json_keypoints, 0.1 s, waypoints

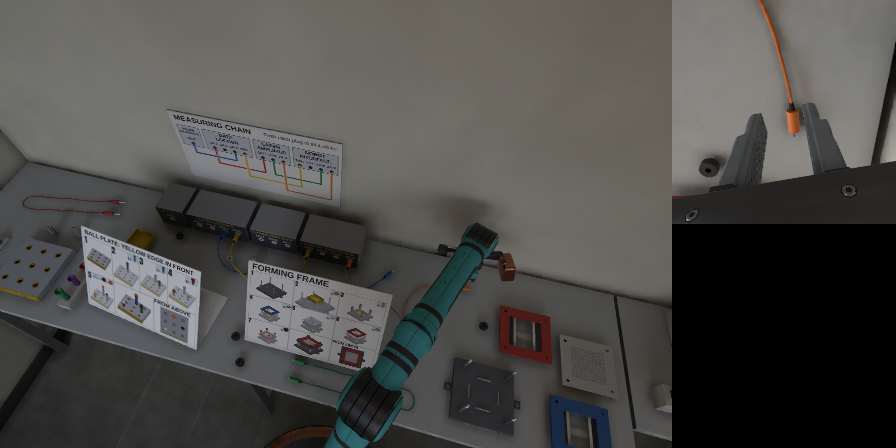R 654 -490 94, 0 0 -100, 99 -12 0, 31. Base. Camera 63 -48 1268, 57 -3 -82, -3 -100 1
{"arm": {"points": [653.8, -489.8, 213.6, 628.6, -486.7, 93.6, 679.5, -492.6, 93.6]}, "base": [0.0, 0.0, 0.000]}

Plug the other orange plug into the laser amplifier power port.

{"arm": {"points": [649.9, -523.8, 214.3, 624.3, -523.1, 94.3, 675.5, -523.9, 94.4]}, "base": [0.2, 0.8, 0.000]}
